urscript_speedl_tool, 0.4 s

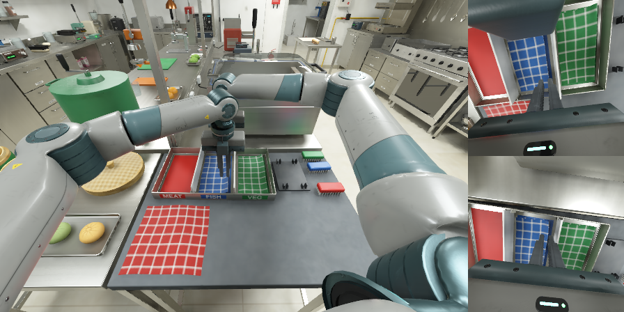R -28 471 576, -1 100 0, 100 1 -2, 11. L -33 471 445, 0 100 0, 100 0 -2, 11. Base. Camera 551, 0 66 75, 100 0 0

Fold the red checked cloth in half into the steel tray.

speedl(in_tool([-0.019, -0.020, -0.061, 0.00, 0.00, 0.00]), a=5) # right
rq_move(233) # right
speedl(in_tool([-0.018, -0.015, -0.061, 0.00, 0.00, 0.00]), a=5) # left
rq_move(233) # left
set_base([0.000, 0.000, 0.000])
